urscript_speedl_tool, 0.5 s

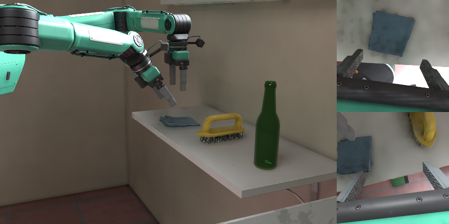R -7 266 1246, 55 82 18, 31 0 -95, 110. L 33 246 1390, 0 100 0, 29 0 -96, 110. Camera 1262, 0 24 97, 100 0 0

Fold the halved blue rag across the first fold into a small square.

halt
